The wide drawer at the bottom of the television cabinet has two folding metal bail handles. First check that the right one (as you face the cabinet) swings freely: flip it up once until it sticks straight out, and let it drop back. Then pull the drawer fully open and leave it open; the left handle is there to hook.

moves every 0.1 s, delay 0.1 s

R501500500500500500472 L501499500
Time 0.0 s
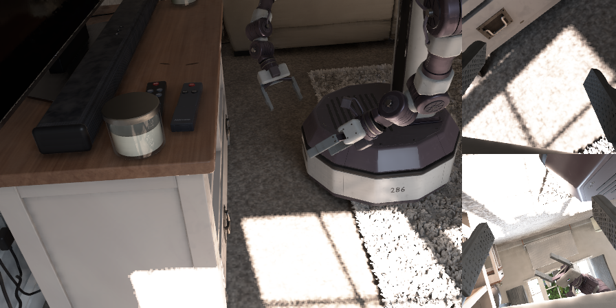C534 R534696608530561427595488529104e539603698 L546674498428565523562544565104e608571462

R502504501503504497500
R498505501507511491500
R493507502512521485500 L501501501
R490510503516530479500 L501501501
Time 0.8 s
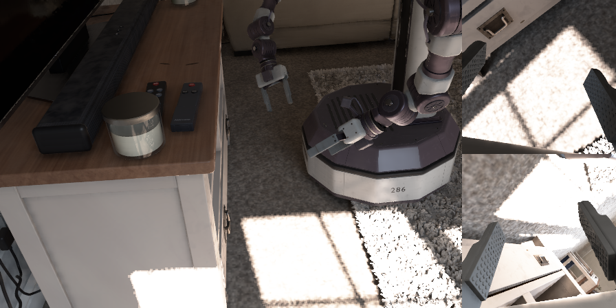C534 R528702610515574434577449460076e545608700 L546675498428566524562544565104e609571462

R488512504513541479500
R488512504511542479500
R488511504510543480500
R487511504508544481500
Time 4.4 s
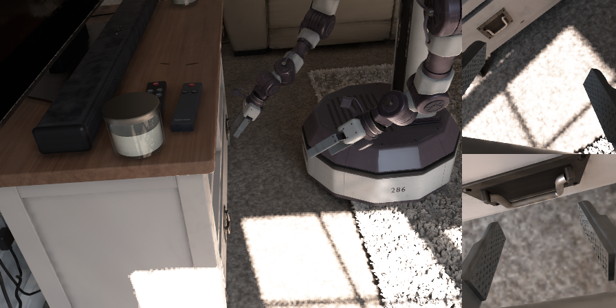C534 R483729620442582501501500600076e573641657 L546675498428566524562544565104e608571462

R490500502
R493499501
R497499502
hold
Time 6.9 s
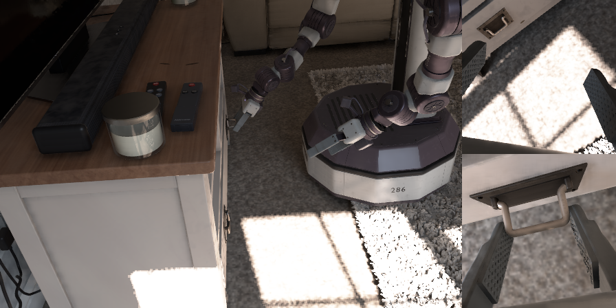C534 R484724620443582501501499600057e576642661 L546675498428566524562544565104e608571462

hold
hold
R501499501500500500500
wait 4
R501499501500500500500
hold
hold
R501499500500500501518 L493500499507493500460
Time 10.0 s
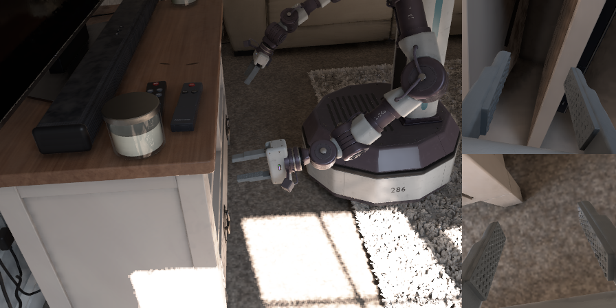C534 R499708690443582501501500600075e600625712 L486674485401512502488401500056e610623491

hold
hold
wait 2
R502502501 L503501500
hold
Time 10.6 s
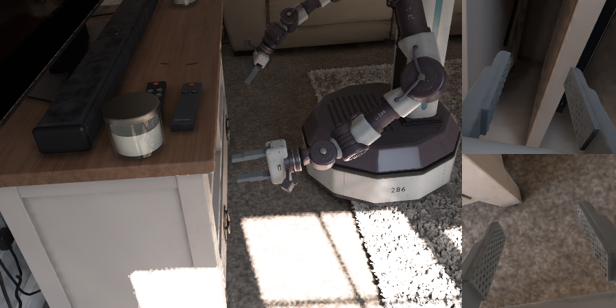C534 R499708690443582501501499600075e600625712 L486674485401512501488401500056e610623491

hold
hold
hold
R502504500 L501504501
R502508500e485513493 L501508501e485513504
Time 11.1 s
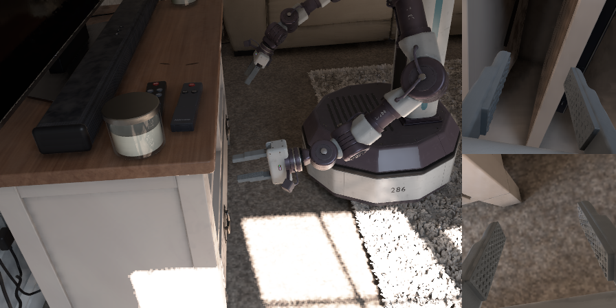C534 R499709691443582501501499600075e601625712 L486674485401512501488401500056e610623491

R501515500e484520493 L502514501e485519504
R501520501e484526493 L502519500e486524503
R501524501e484528491 L501524500e484527505
R501529500e484531490 L501529500e482530507
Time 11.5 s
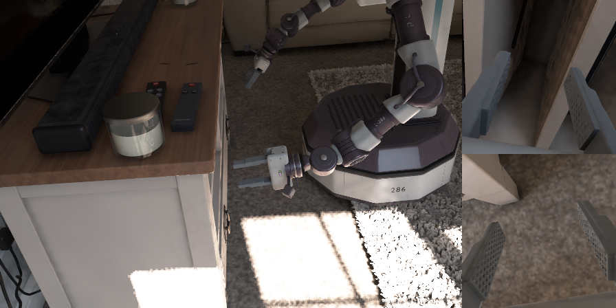C534 R499716691443582501501499600075e600632711 L486681485401513501487401500056e610630491

R501527500e484530491 L501527500e484530506
R501525500e485529492 L501524500e486528504
R501524501e486529493 L501524500e486528504
R501525501e486529492 L501525501e486528504
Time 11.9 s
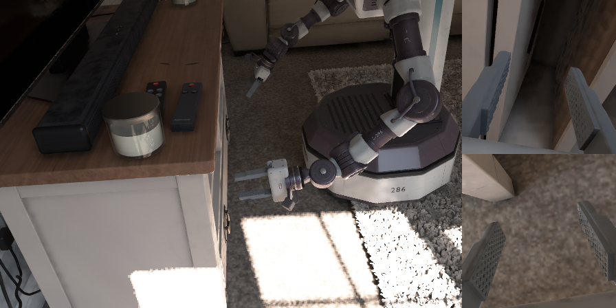C534 R499726691443582501501499600075e600641711 L486691485401512501488401500056e609640492

R501523500e487528493 L501523501e487527503
R501522500e487528493 L501522500e487526503
R501524500e487528493 L502524500e487526503
R501524500e487528493 L502524500e488527503
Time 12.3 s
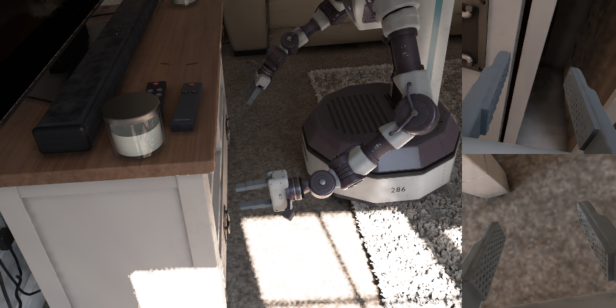C534 R499735691443582501501499600075e600651711 L486701485401512501488401500056e609649492

R501524500e487528494 L501523500e488527503
R501523500e488528494 L501522500e488526503
R501524501e488527494 L501523500e488526503
R501523500e489527494 L501523501e489526503
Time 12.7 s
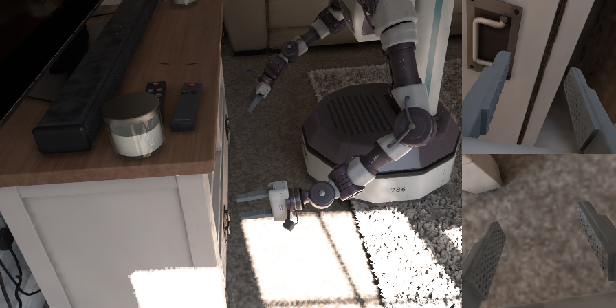C534 R499744691443582501501499600075e599660711 L486710485401512501488401500056e609659492

R501523500e489527494 L501523500e489527503
R501523500e489528494 L501523501e489526503
R501523500e489527494 L501523500e489526503
R501523500e490527494 L501523500e490526503
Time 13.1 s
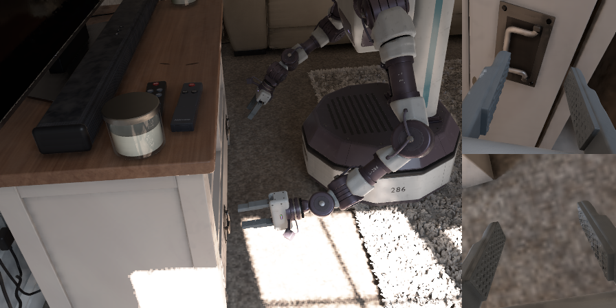C534 R499752691443582501501499600075e599667711 L486718485401512501488401500056e608666492

R501522500e490527495 L501522500e491525502
R501519500e491526497 L501518500e492523500
R501513501e491520497 L501512500e493518499
R501507501e491513496 L501507500e492511501
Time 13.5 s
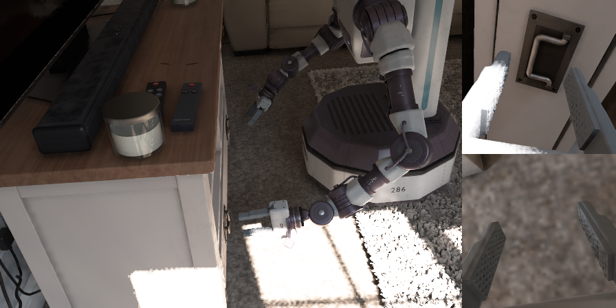C534 R499761690443582501501499600075e599677711 L486726485401512501488401500056e609676491

hold
hold
L490502503500499500462
L480503505
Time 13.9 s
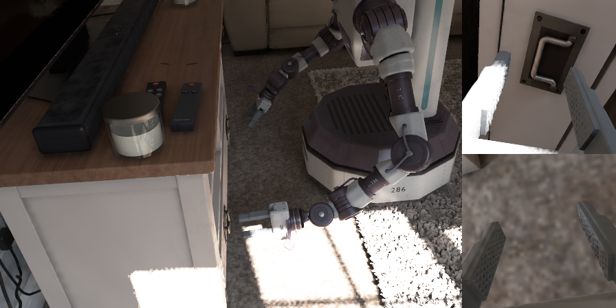C534 R499761691443582501501499600075e599677711 L486727485401513501487401500055e608677492

L475503506
L478503504
L482503503
L487502501
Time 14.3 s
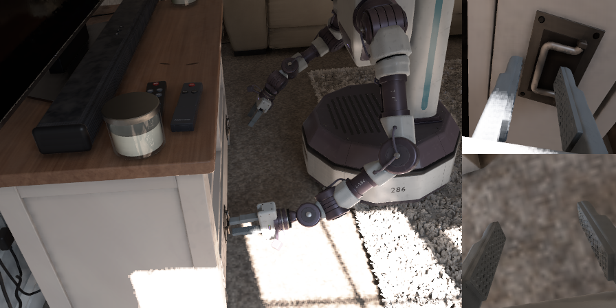C534 R499761691443582501501499600075e599677711 L476728487401512500488401500024e600679494

L492502500
L495501500
hold
L498501500
hold
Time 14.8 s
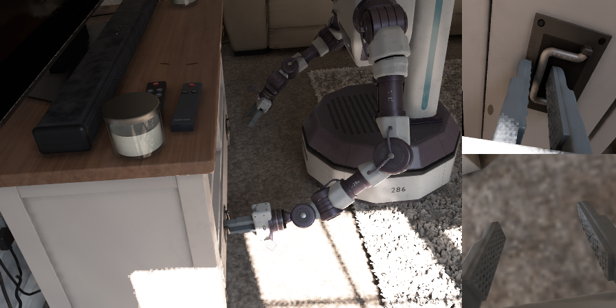C534 R499761691443582501501499600075e599677711 L474728487401512500488401500017e598680495

hold
L498501500500499500490
hold
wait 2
L500502500
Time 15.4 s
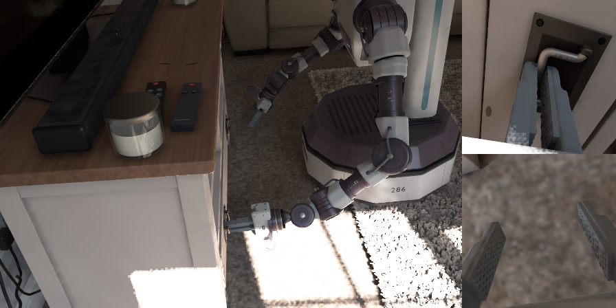C534 R499761691443582501501499600075e599678711 L473728487401511500489401500007e597680496

hold
L502502500500500498497
L506502500500500496500
L510501499500500494500
L513499499500500492500
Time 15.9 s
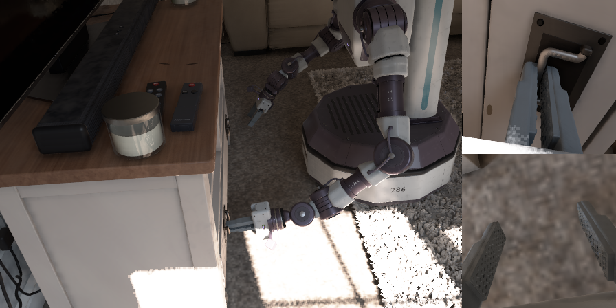C534 R499761691443582501501499600075e599678711 L475728487401516500484401500007e599678493

L514496500500500490500
L514493500500500488500
L512490500500500488500
L508489500500501490500
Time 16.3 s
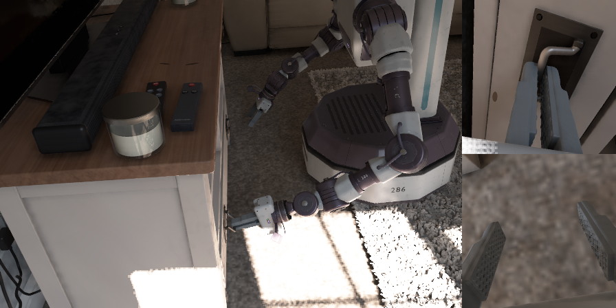C534 R499761691443582501501499600075e599678711 L479726487405531500469405500007e605670485

L505491500500501493500
hold
hold
hold
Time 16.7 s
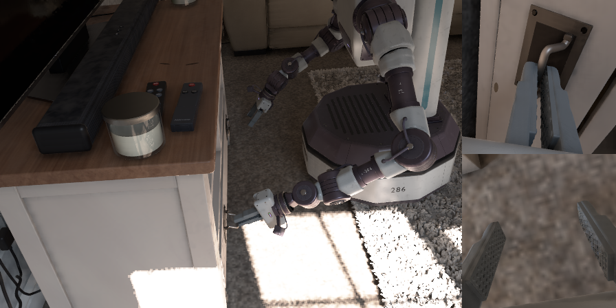C534 R499761691443582501501499600075e599678711 L481724487408538500462408500006e605666481

L498498500500500499504
L496499499499500498500
L494501499499500498500
L494502500
hold
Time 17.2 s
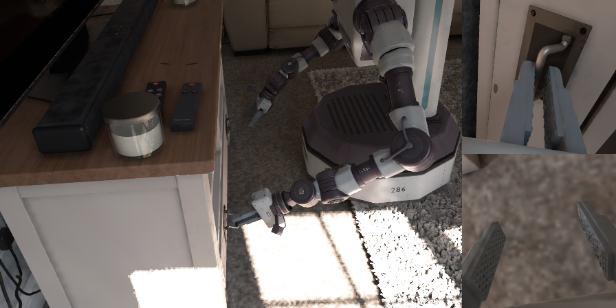C534 R499761691443582501501499600075e599678711 L479724487409541500459409501011e604665480

hold
L499500500
L500501500
hold
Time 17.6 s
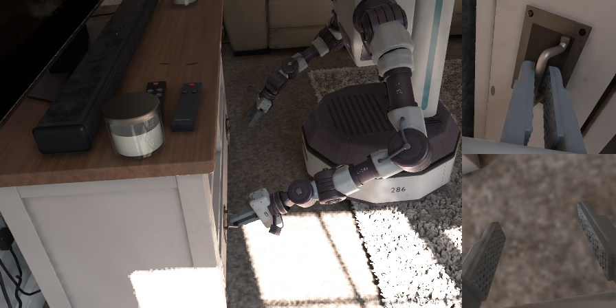C534 R499761691443582501501499600075e599678711 L478724487409541500459409500011e603666481

hold
hold
hold
L503502500500500495489
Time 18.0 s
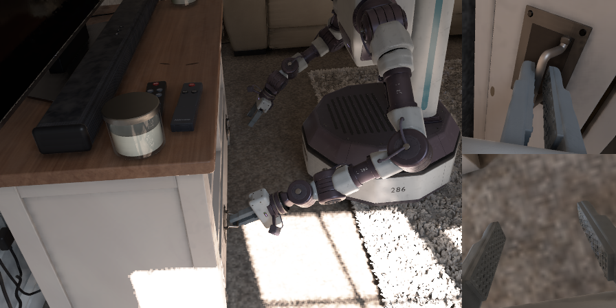C534 R499761691443582501501499600075e599678711 L478724487409540500460409501011e603666481

L504504500500500490500
L505504499500500485500
L506505499500500483500
L508505499499500481500
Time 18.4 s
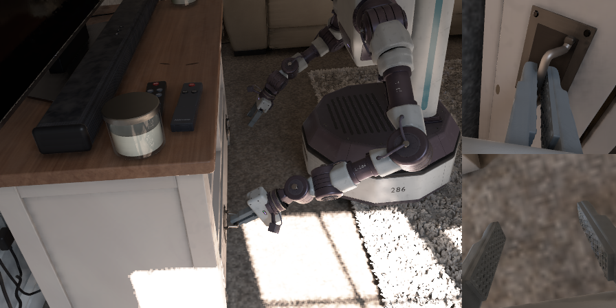C534 R499761691443582501501499600075e599678711 L479725487415553500447415500007e600660476

L510506499499500481500
L513506499499500481500
L518506499499500481500
L530505499499500484500
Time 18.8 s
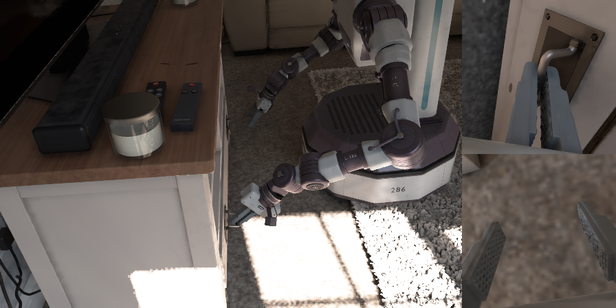C534 R499761691443582501501499600075e599678711 L482727487431572500428431500007e593653472

L543505498500500489500
L555505497
L560504497
L563503496499500499500
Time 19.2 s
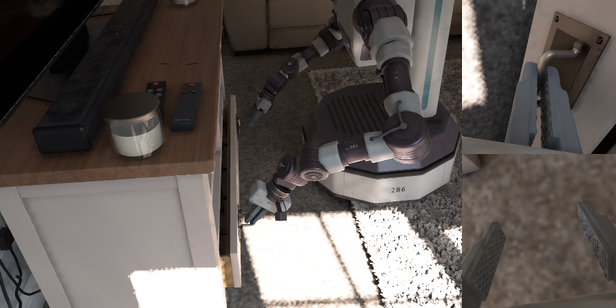C534 R499761691443582501501499600075e599678711 L497727487440580500420440500006e600642467

L564503495
L564502495
L564501496e492457491
L563501498500500499500e478459494
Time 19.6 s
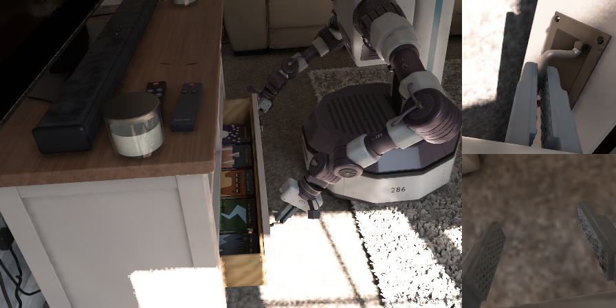C534 R499761691443582501501499600075e599678711 L519727487441580500420441500006e603622461

L561502498
L553502498
L543502498
L530501499
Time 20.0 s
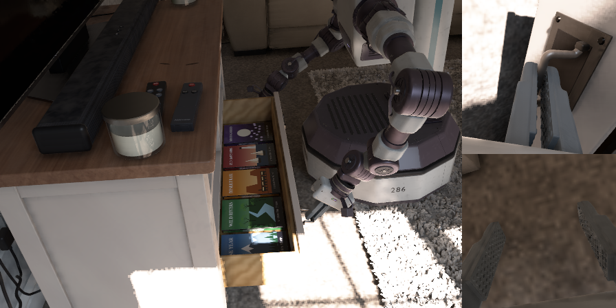C534 R499761691443582501501499600075e599678711 L539727487441581500419441500006e597614461

L522501499
L513501499
L508501499
hold
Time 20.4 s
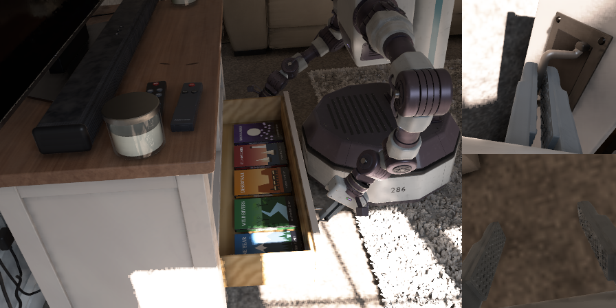C534 R499761691443582501501499600075e599678711 L545727487441581500419441500006e597614461

hold
L506501499
L508501499
L510501499
L511501499
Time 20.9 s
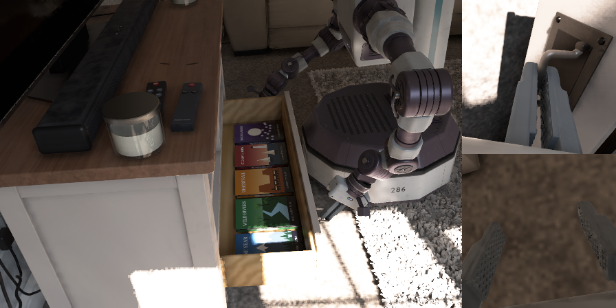C534 R499761691443582501501499600075e599678711 L546727487441581500419441500006e597614461

L511502499
L511502499
L511502499
L511501499
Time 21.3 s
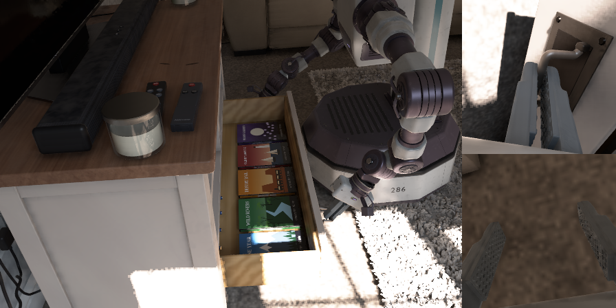C534 R499761691443582501501499600075e599678711 L549728487441581500419441500006e598614461

L511501499e499497499
L512501499
R500500499 L501500500500500500500e494496500
L501501499e490497501
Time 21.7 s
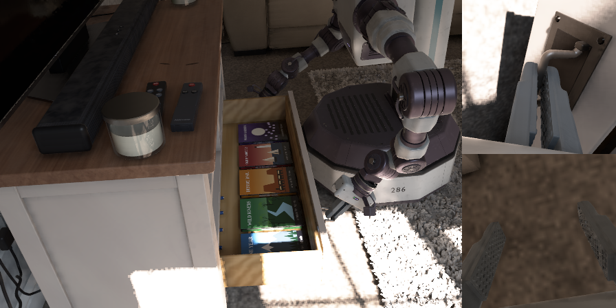C534 R499761691443582501501499600075e599677711 L549727487441580500420441500007e599615460

R501500500
hold
L502500499
R500501500
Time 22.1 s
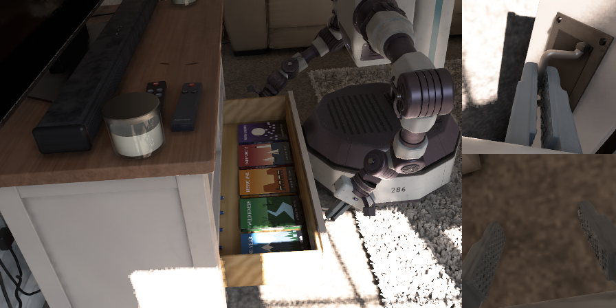C534 R499761690443582501501499600075e599678711 L549728487441581500419441500006e598614461

L502500499500500500540
L504498499500500500540
L506494499500500500540
L509489501500500500540e486488500
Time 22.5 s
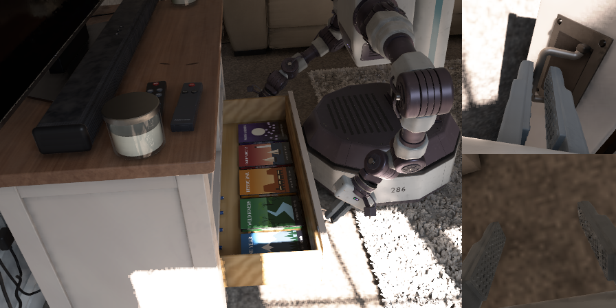C534 R499761690443582501501499600075e599678711 L551727487441581500419441500022e597613461

Re490504494 L513483501500502500540e483482501
L520476502500507500540e478474503
Re490504494 L526470502500511500500e476469504
L530467503500514500500e479466505
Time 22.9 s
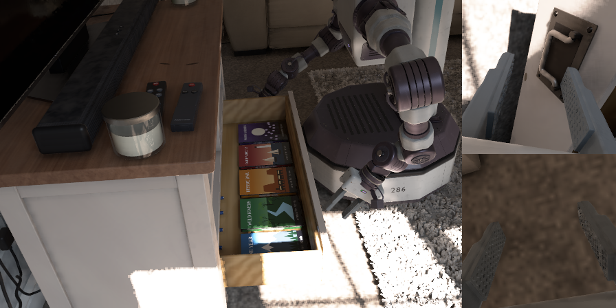C534 R499761690443582501501499600075e599677711 L557718487442582504419442507058e591606461

L530467503501514501500
L528470502501511501500
L525476502501508501500
L518483502
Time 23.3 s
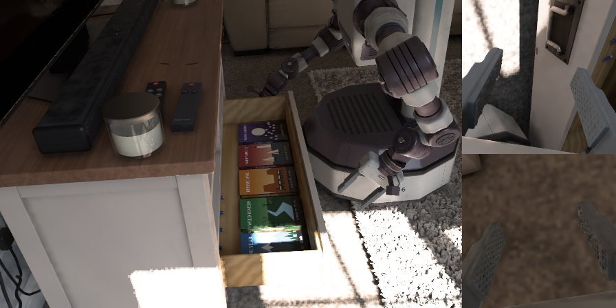C534 R499761690443582501501499600075e599677711 L567707488443581512421442518071e588599462

L513489501500502501500
L507495501
hold
hold
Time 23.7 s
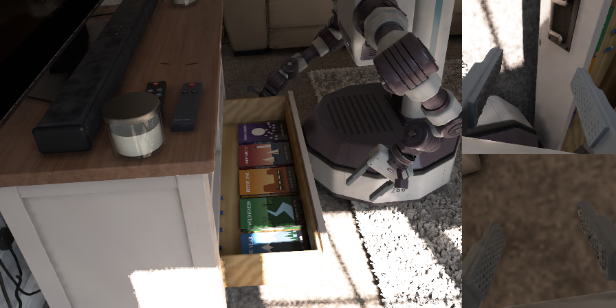C534 R499761690443582501501499600075e599677711 L571703488443581514421442520071e587597462

hold
hold
hold
hold
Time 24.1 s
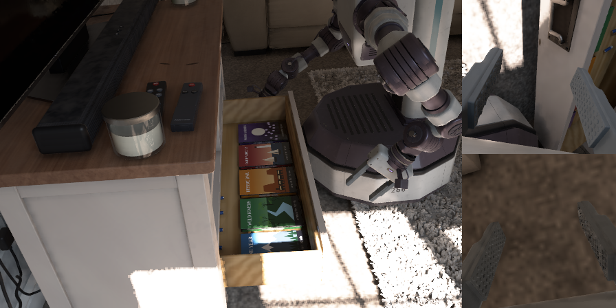C534 R499761690443582501501499600075e599677711 L571703488443581514422441520071e587598462

hold
hold
hold
hold
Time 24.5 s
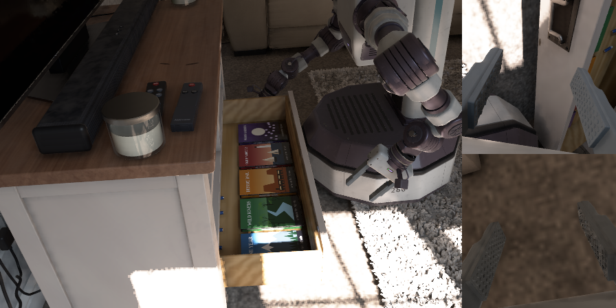C534 R499761690443582501501499600075e599677711 L571703488443581514422441520071e587598462

done
